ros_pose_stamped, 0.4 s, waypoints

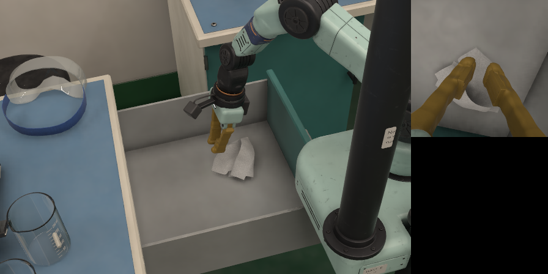R 325 257 78, -2 24 -97, 100 6 0, 12. Camera -449 408 889, 70 -11 -71, -23 -97 -7
pose: {position: {x: 0.3254, y: 0.2574, z: 0.0785}, orientation: {x: -0.682, y: -0.721, z: -0.082, w: 0.090}}
gripper: {position: 0.0121}

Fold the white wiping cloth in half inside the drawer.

pose: {position: {x: 0.3235, y: 0.2708, z: 0.0302}, orientation: {x: -0.664, y: -0.727, z: -0.117, w: 0.127}}
gripper: {position: 0.0061}
